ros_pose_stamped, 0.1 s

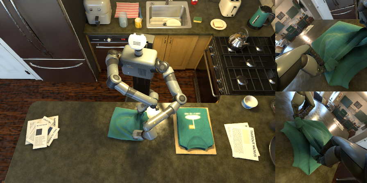R 411 113 70, -1 -2 -100, 57 -82 1, 0, tips 15 35 124, 24 49 124, 6 49 126, -14 43 57. L 617 125 72, 1 0 -100, -7 100 0, 1, tips 16 -32 124, 24 -49 124, 6 -50 126, -13 -48 121. Base. Camera 907 214 1459, -44 -12 -89, -24 97 -1
right_pose: {position: {x: 0.4112, y: 0.1131, z: 0.0697}, orientation: {x: 0.954, y: 0.300, z: -0.006, w: 0.006}}
right_gripper: {position: 0.0000}
right_thumb: {thumb_x: 0.0146, thumb_y: 0.0352, thumb_z: 0.1243}
right_index: {index_x: 0.0236, index_y: 0.0485, index_z: 0.1243}
right_middle: {middle_x: 0.0056, middle_y: 0.0494, middle_z: 0.1256}
right_ring: {ring_x: -0.0135, ring_y: 0.0428, ring_z: 0.0569}
left_pose: {position: {x: 0.6174, y: 0.1249, z: 0.0723}, orientation: {x: -0.037, y: 0.999, z: -0.001, w: 0.003}}
left_gripper: {position: 0.0006}
left_thumb: {thumb_x: 0.0158, thumb_y: -0.0322, thumb_z: 0.1237}
left_index: {index_x: 0.0236, index_y: -0.0488, index_z: 0.1244}
left_middle: {middle_x: 0.0056, middle_y: -0.0499, middle_z: 0.1257}
left_ring: {ring_x: -0.0127, ring_y: -0.0481, ring_z: 0.1215}
base: {forward: 0.0000, left: 0.0000, turn_left: 0.000}

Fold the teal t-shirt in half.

right_pose: {position: {x: 0.4107, y: 0.1207, z: 0.0545}, orientation: {x: 0.955, y: 0.295, z: -0.001, w: 0.004}}
right_thumb: {thumb_x: 0.0232, thumb_y: 0.0790, thumb_z: 0.1008}
right_index: {index_x: 0.0216, index_y: 0.0274, index_z: 0.1133}
right_middle: {middle_x: 0.0056, middle_y: 0.0279, middle_z: 0.1116}
right_ring: {ring_x: -0.0134, ring_y: 0.0428, ring_z: 0.0568}
left_pose: {position: {x: 0.6169, y: 0.1322, z: 0.0572}, orientation: {x: -0.037, y: 0.999, z: -0.001, w: 0.003}}
left_gripper: {position: 0.0000}
left_thumb: {thumb_x: 0.0229, thumb_y: -0.0750, thumb_z: 0.1017}
left_index: {index_x: 0.0216, index_y: -0.0249, index_z: 0.1115}
left_middle: {middle_x: 0.0056, middle_y: -0.0360, middle_z: 0.1175}
left_ring: {ring_x: -0.0131, ring_y: -0.0475, ring_z: 0.1212}
